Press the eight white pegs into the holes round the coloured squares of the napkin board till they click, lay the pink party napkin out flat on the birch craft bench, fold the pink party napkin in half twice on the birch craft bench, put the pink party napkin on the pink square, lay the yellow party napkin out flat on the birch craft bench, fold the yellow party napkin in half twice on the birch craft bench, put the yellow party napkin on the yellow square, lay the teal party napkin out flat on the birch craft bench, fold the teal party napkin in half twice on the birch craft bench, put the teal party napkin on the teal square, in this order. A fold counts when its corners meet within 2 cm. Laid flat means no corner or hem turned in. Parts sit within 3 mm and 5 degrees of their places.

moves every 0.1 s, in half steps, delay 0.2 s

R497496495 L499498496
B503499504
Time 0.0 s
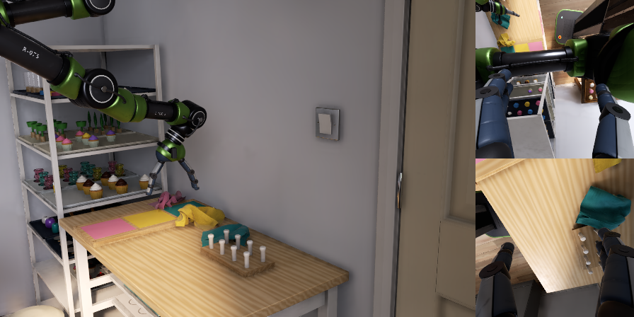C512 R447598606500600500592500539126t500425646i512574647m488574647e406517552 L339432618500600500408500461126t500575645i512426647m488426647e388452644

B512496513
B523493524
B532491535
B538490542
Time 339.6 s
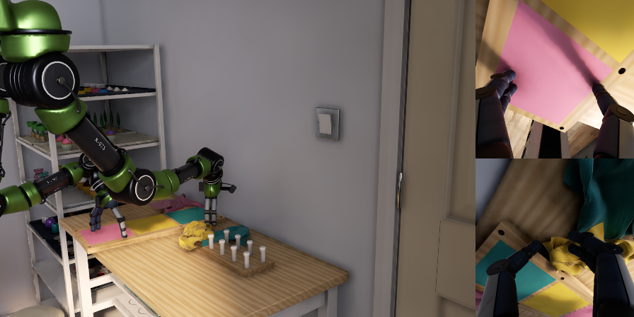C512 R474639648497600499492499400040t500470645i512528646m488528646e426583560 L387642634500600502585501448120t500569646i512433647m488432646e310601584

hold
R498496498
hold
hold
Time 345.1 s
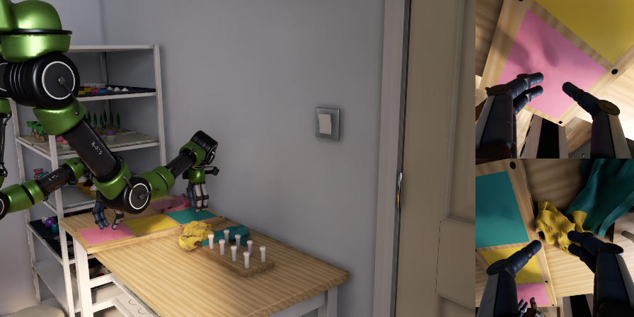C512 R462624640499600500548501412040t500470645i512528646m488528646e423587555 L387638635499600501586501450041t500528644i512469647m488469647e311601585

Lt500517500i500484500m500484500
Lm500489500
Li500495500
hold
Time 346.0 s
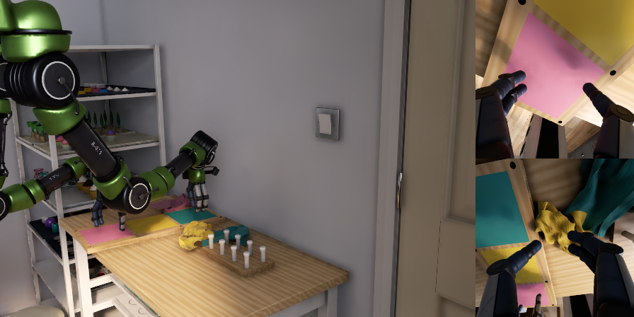C512 R462624640499600500548501412040t500470645i512528646m488528646e423587555 L388637636499600500587501450089t500554646i512447647m488448647e313602586

L542456567500486500500
L545470572500484500500
L548482575500484500500
L548490577500484500500
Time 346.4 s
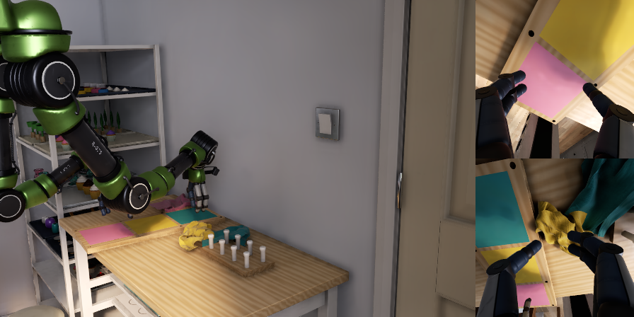C512 R462624640499600500548501412040t500470645i512528646m488528646e423587555 L393629645500600500590500457089t500554646i512447647m488448647e321603594

L550494579500484500500
L550496579500484500500
L550496577502484498500
L550494577502484498500
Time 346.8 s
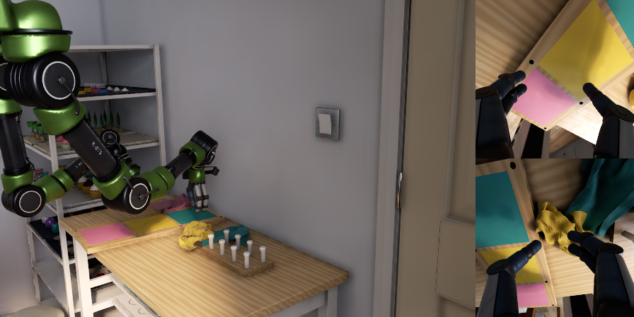C512 R462624640499600500548501412040t500470645i512528646m488528646e423587555 L401627658500600500594500466089t500554646i512447647m488448647e332603605

L550494577502484498500
L550494577502484500500
L550496577502484500500
L550494577500484500500
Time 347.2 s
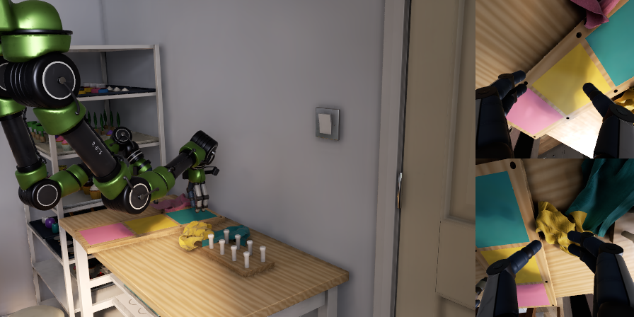C512 R462624640499600500548501412040t500470645i512528646m488528646e423587555 L410626672500600500597500474089t500554646i512447647m488448647e340601615

L552494576500484498500
L550492575502484498500
L548492575502484498500
L542492567502486498500
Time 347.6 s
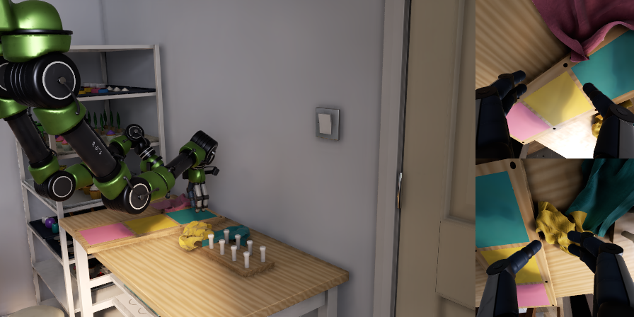C512 R462624641499600500548501412040t500470645i512528646m488528646e423587555 L418626685499600499599500484089t500554646i512447647m488448647e349597626

L536494554502488498500
L524496535
hold
L503498505500498500500
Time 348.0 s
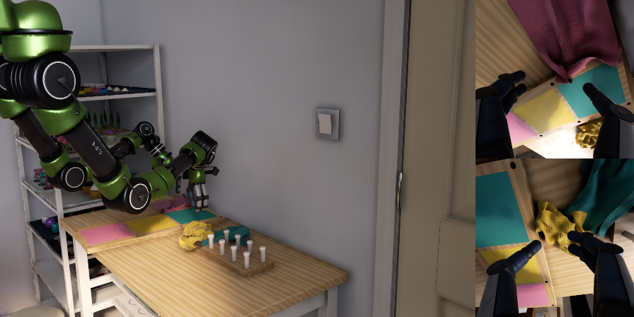C512 R462625641499600500548501412040t500470645i512528646m488528646e423587555 L426625697500600500600500492089t500554646i512447647m488448647e355592634

hold
hold
hold
R497500493500492500500t500494500i500507500m500506500 L500500502500498500500t500495500i500504500m500504500
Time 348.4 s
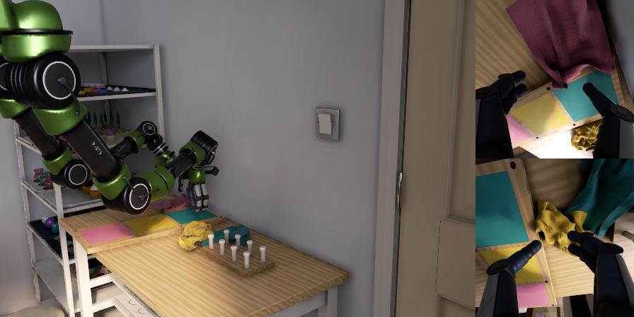C512 R462624640499600500548501412040t500470645i512528646m488528646e423587555 L427625700500600500600500494089t500554646i512447647m488448647e357591636

R496502489500486500500t500493500i500508500m500507500 L498502508500496500500
R493504484500476500500 L497506516500494500500i500504500
R489506482500470500500 L496508522502492500500t500492500i500506500m500506500
R489506482500466500500 L495510524502490500500t500499500i500501500m500501500
R487508481500464500500 L495512524500490500500
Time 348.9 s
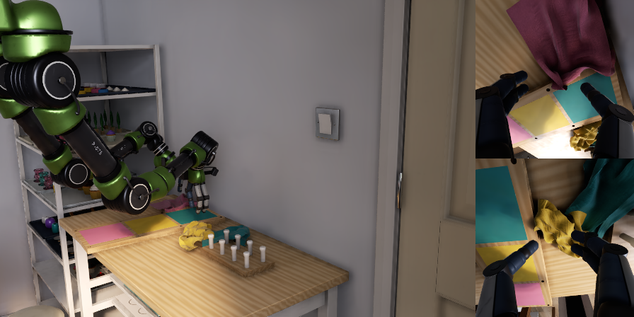C512 R461625639499600500554501416052t500465645i512534646m488534646e423588555 L427626701500600500600500496082t500550646i512451647m488451647e357591637

R487508481500464500500 L497512524500490498500t500503500
R487508481500464500500 L499512524500492498500
R487508481500464500500 L499510524502490500500
R487508481500464500500 L497512524502490500500
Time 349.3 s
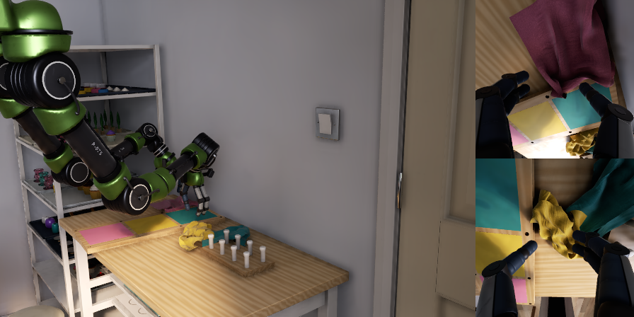C512 R460626637500600500570500428054t500464645i512535646m488535646e423588554 L427628706500600500600500501078t500548646i512452647m488453647e357590639

R489510484500462500500 L498512522500490500500
R489512484500464500500 L496514520500490500500
R489518484500468500500 L497518518500492500500
R489526484500474500500 L499526516502494500500
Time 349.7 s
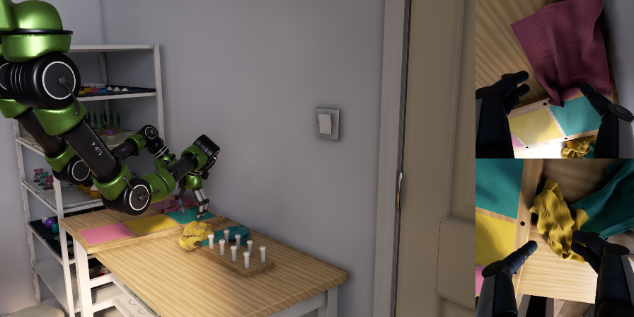C512 R458628634500600500583500445054t500464645i512535646m488535646e423588554 L427630710500600500600500507079t500549646i512452647m488452647e358589640

R493542486500482500500 L500538510
R496554491 L501546506
R499554494 L500544502500498498500
R499544496 L500536500
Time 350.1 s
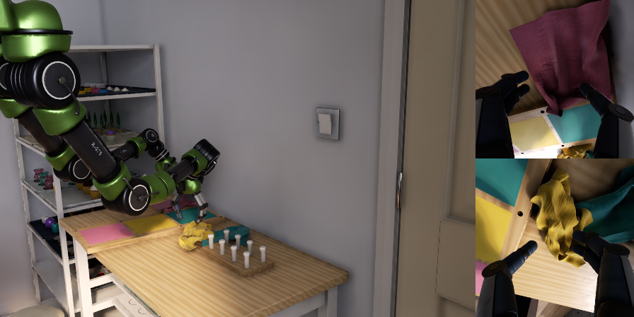C512 R456632632500600500591500459054t500464645i512535646m488535646e423588554 L426635713500600500599500511079t500549646i512452647m488452647e358588642

R499526496500500500500
R499514496 L498510498
hold
hold
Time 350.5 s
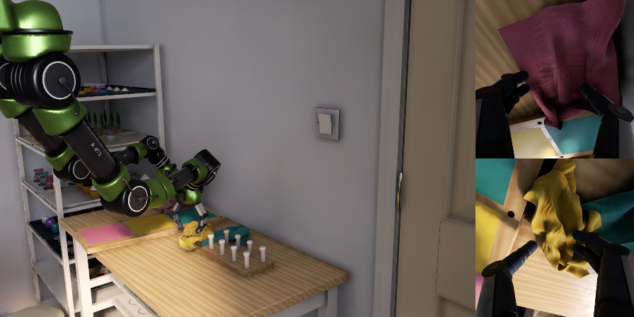C512 R456641631500600500592500461054t500464645i512535646m488535646e422589553 L426641714500600500599500512079t500549646i512452647m488452647e357588642

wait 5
R501496496
hold
hold
hold
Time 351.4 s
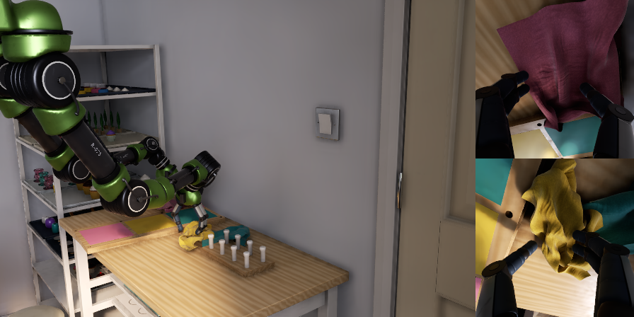C512 R456641631500600500592500461054t500464645i512535646m488535646e422589553 L426642714500600500599500512079t500549646i512452647m488452647e357588642

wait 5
R498500498
R498504500 L500500498
R500508500 L500504498
R500512500 L500508498
R500512500 L500510498
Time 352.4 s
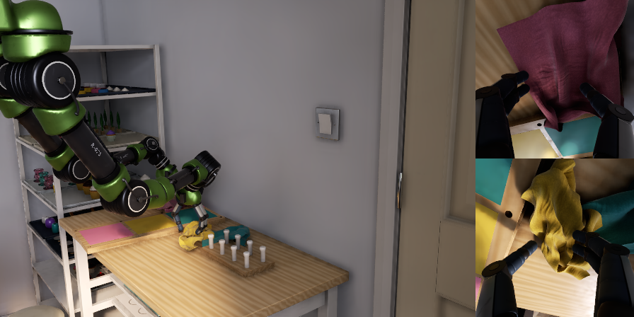C512 R456641631500600500592500461054t500464645i512535646m488535646e422589553 L426642714500600500599500512079t500549646i512452647m488452647e357588642

R498512498 L500510498
R498512498 L500510498500502502500
R498512498 L500510498
R498512500 L500510498
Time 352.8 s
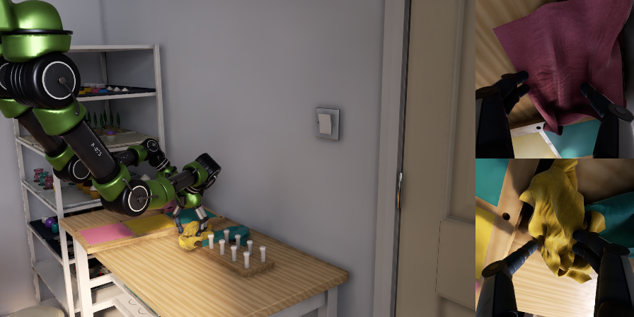C512 R456643631500600500592500461054t500464645i512535646m488535646e423588553 L427644714500600500599500512079t500549646i512452647m488452647e358588642

hold
L500502498
hold
hold
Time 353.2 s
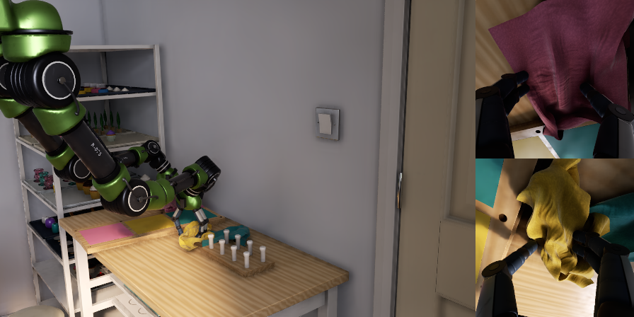C512 R456646632500600500592500461054t500464645i512535646m488535646e422588553 L427646714499600500599501511079t500549646i512452647m488452647e358587642

hold
Lm500500499
hold
Rt500504500i500496500m500496500 Lt500496500i500504500m500503500
Rt500505500i500495500 Li500505500m500505500
Rm500495500 Lt500495500m500506500
Rt500505500i500495500m500496500 Lt500495500i500505500m500505500
Rt500505500i500495500m500496500 Lt500495500i500505500m500505500
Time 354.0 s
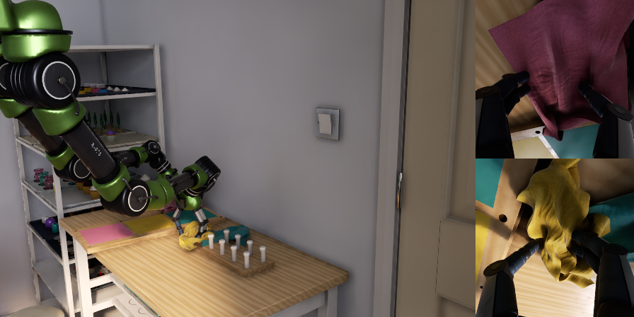C512 R456646632500600500592500461048t500467645i512532646m488532646e422588553 L427646714499600500599501511074t500546646i512454647m488455646e358587642

Rt500505500m500496500 Lt500495500i500505500m500505500
Rt500505500i500495500m500496500 Lt500495500i500505500m500505500
Rt500505500i500496500m500496500 Lt500495500i500505500m500505500
Rt500505500i500496500m500496500 Lt500495500i500505500m500505500
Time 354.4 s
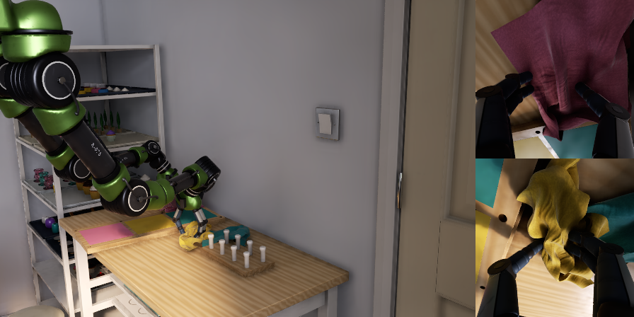C512 R456646632500600500592500461038t500472645i512528646m488528646e422588553 L427646714499600500599501511064t500541646i512459647m488461646e358587642

Rt500505500i500496500m500496500 Lt500495500i500505500m500505500
Rt500505500i500496500m500496500 Lt500495500i500505500m500505500
Rt500505500i500496500m500496500 Lt500495500i500505500m500505500
Rt500505500i500496500m500496500 Lt500495500i500505500m500505500
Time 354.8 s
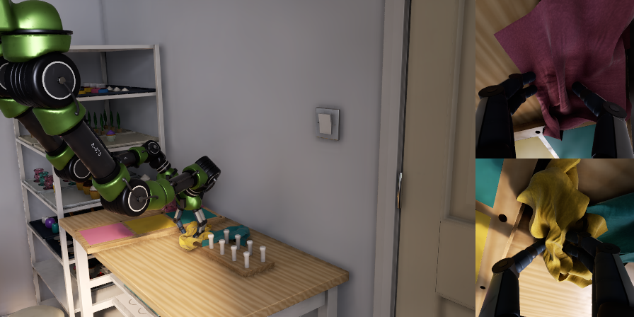C512 R456646632500600500592500461028t500478645i512523646m488523646e422588553 L427646714499600500599501511053t500535646i512463647m488466646e358587642

Rt500505500i500496500m500496500 Lt500495500i500505500m500505500
Rt500505500i500496500m500496500 Lt500494500i500505500m500505500
Rt500505500i500496500m500496500 Lt500494500i500505500m500505500
Rt500505500i500496500m500496500 Lt500494500i500505500m500505500
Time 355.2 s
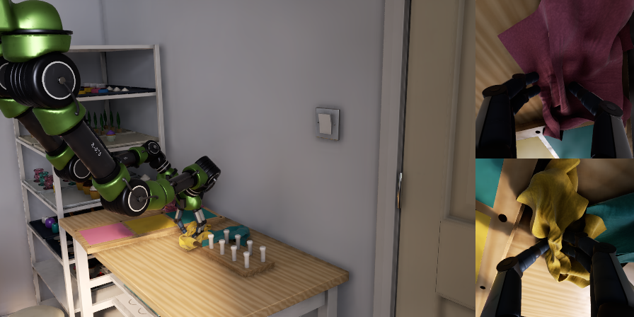C512 R456646632500600500592500461018t500484645i512519646m488519646e422588553 L427646714499600500599501511043t500530646i512468647m488471646e358587642

Rt500505500i500496500m500496500 Lt500494500i500505500m500505500
Rt500505500i500495500m500496500 Lt500494500i500505500m500505500
Rt500505500i500495500m500496500 Lt500494500i500505500m500505500
Rt500505500i500495500m500495500 Lt500494499i500505500m500505500
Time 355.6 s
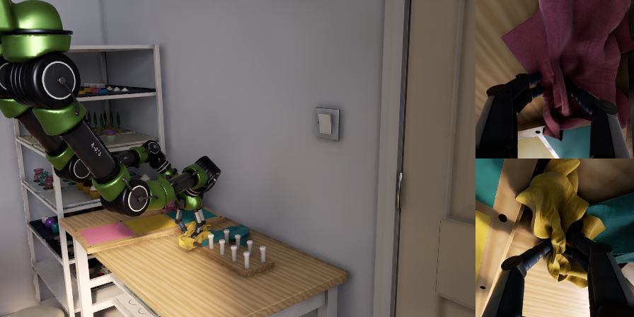C512 R456646632500600500592500461009t500489646i512515646m488515646e422588553 L427646714499600500599501511031t500523646i512473646m488477646e358587642

Rt500506500i500495500m500495500 Lt500494499i500505500m500505500
Rt500507499i500494500m500495500 Lt500494500i500505500m500505500
Rt500502499i500494500m500494500 Lt500495500i500505500m500505500
Ri500493499m500493499 Lt500495500i500505500m500505500
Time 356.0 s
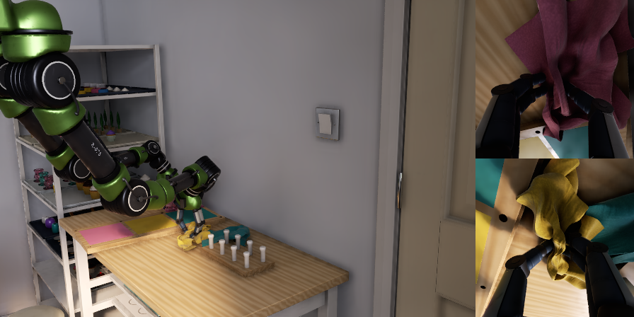C512 R456645632500600500592500461003t500492647i512512647m488513647e422588553 L427646714499600500599501511019t500517645i512479646m488482646e358587642

Ri500492499m500492499 Lt500494500i500505500m500505500
Ri500492499m500492499 Lt500494500i500505500m500505500
Ri500492499m500492499 Lt500494500i500505500m500505500
R498502498t500505498i500496498m500496498 Lt500494499i500505500m500505500
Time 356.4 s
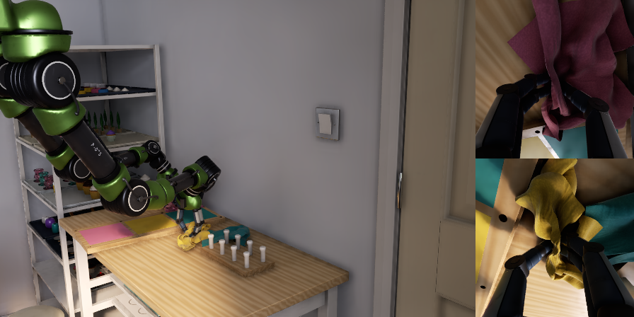C512 R456645632500600500592500461002t500490647i512508648m488509648e423588554 L427646714500600500599500511009t500512646i512484646m488488647e358587642

Rt500517492i500488494m500488494 Lt500493499i500505500m500505500
Rt500530483i500479488m500479488 Lt500493499i500505500m500505500
Rt500538475i500471483m500471483 Li500505500m500505500
Rt500537475i500471483 Lt500499499i500505500m500506499
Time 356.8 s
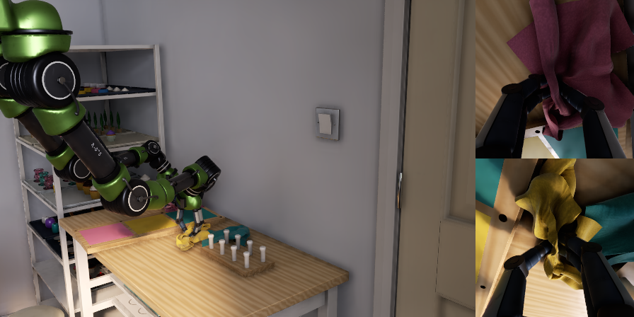C512 R456645632500600500592500461001t500489647i512507648m488508648e423588554 L427646714500600500599500511000t500507646i512489647m488492647e358587642

Li500506500m500505499
Li500507499m500502499
Lt500497499i500507499
Lt500492496i500505497m500506497
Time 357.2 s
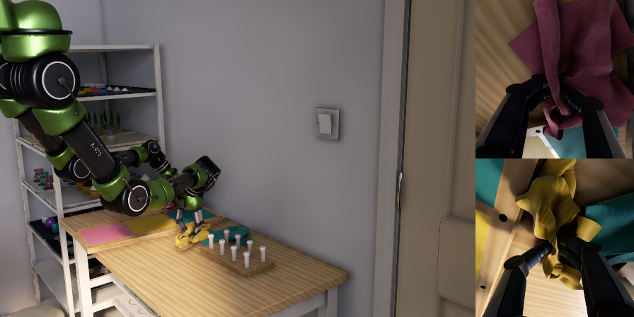C512 R456645632500600500592500461000t500490647i512506647m488508647e423588554 L427646714500600500599500511000t500509647i512493648m488494648e358587642

Lt500479489i500514492m500516492
Lt500469480i500523486m500525486
Lt500466476i500526484m500527484
Lt500467477
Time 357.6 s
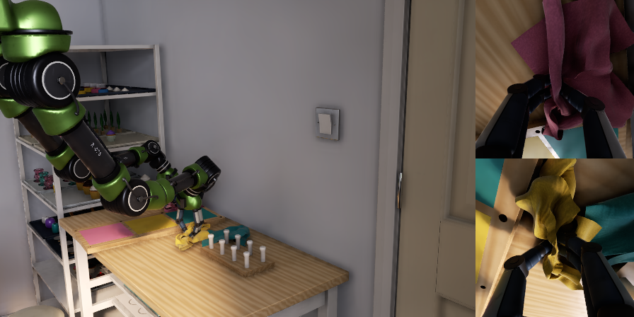C512 R456645632500600500592500461000t500490647i512506647m488508647e423588554 L427646714500600500599500511000t500508646i512495647m488495646e358587642

Li500525485
Lt500468478
hold
hold
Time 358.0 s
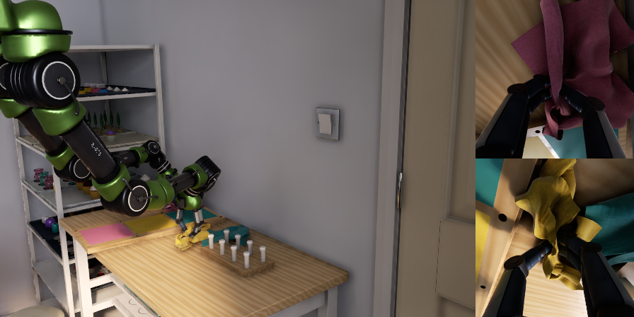C512 R456645632500600500592500461000t500490647i512506647m488508647e423588554 L427646714500600500599500511000t500507645i512496646m488496646e358587642

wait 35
R500500498 L498498502
R500500500 L497498505
R502498500 L496498507
R502498502500502500500 L495496507
R502498502 L495496507500498498500
R502498502 L493496507
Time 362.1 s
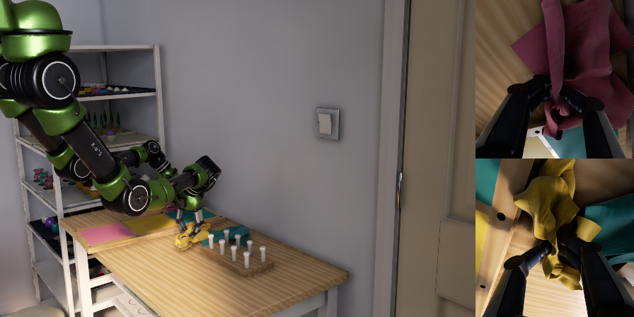C512 R456645632500600500592500461000t500490647i512506647m488508647e423588554 L427646715500600500599501511000t500507645i512496646m488496646e358587643

L493496507
R502498500 L493498507
R502498502 L493498507
L493498507
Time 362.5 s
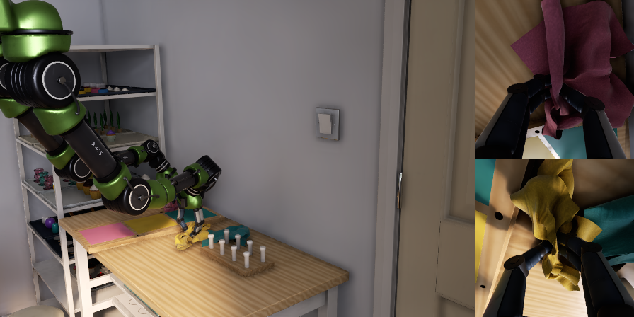C512 R457645632500600500592500460000t500490647i512506647m488508647e423588554 L426646716500600500599500512000t500507645i512496646m488496646e358587643

R502498502 L493496507
R500498502 L493496507
R502498502 L495496507502500500500
L495496507
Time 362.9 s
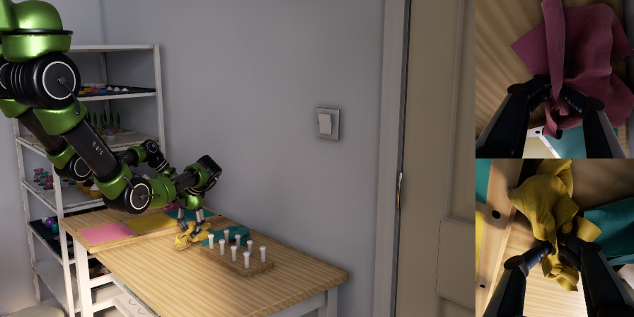C512 R457645633500600500592500460000t500490647i512506647m488508647e423587555 L425646717500600500599500512000t500507645i512496646m488496646e358587644

R502498500 L495496507504500503500
R502498500 L495496507
R502496502 L494496509504502503500
R502498502 L492496509
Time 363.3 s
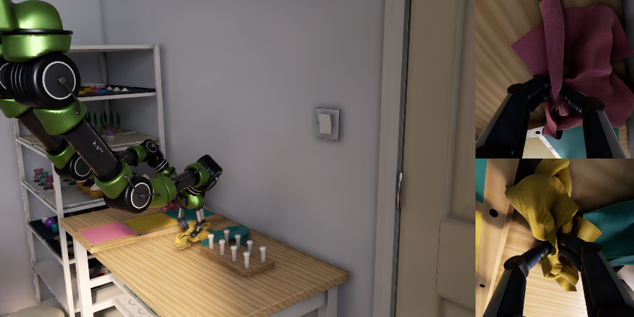C512 R457645634500600500592500460000t500490647i512506647m488508647e424587555 L424646718500600501599500512000t500507645i512496646m488496646e358586645

L492496509504502503500
R502498500 L493496507504502503500
R502498500 L495496507
R502498500 L495496507504502503500
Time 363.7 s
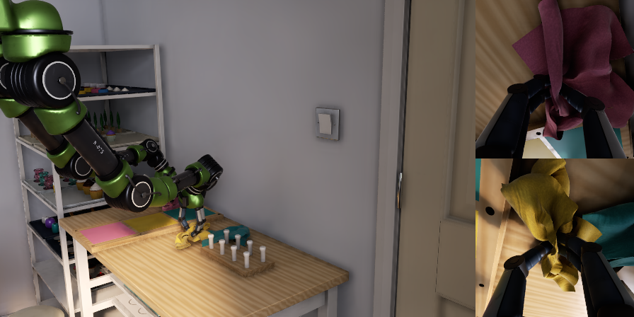C512 R458645634500600500592500460000t500490647i512506647m488508647e424586556 L423645720498600502599501511000t500507645i512496646m488496646e358586645

R502498500 L495498507
R502498500 L493498507504502503500
R502498502 L493498507
R502500502 L493496507504502501500
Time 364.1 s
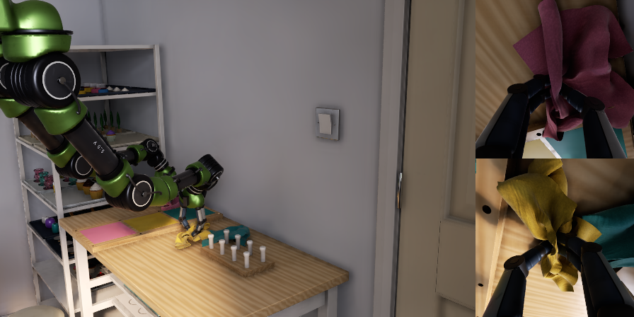C512 R458645635500600500592500460000t500490647i512506647m488508647e425586556 L423645721497600503600503509000t500507645i512496646m488496646e358585646

R502500500 L493498507504502501500
R502500500 L493498507
R502498500 L493498507504500503500
L492498509504500503500
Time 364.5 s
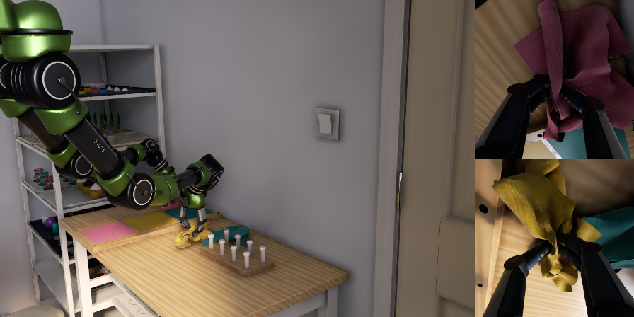C512 R459645635500600500592500460000t500490647i512506647m488508647e425585557 L422645722496600505600503508000t500507645i512496646m488496646e358585646

R502498500 L492498509
R502498502 L492498509504502503500
L492498509
R500498502 L492498509
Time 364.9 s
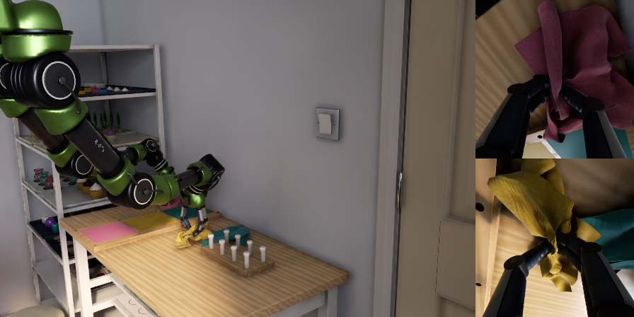C512 R459645636500600500592500460000t500490647i512506647m488508647e425585558 L421645723495600506600504508000t500507645i512496646m488496646e358585646

R502498502 L492498509504502503500
L492498509
R502498500 L492498509
R502498500 L492498509504500501500
